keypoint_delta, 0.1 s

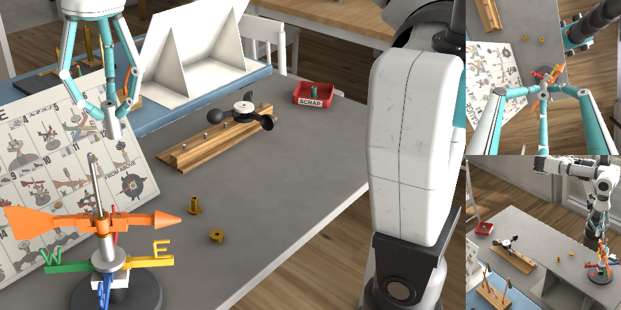R -178 360 665, 1 100 0, 9 0 -100, 17, tips 0 -14 198, 12 8 199, -14 8 199. Base. Camera 1462, 0 55 83, 100 0 0

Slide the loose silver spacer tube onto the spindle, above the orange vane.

R478484457499500486496500515t500511497i484492494m518490492 B500500500
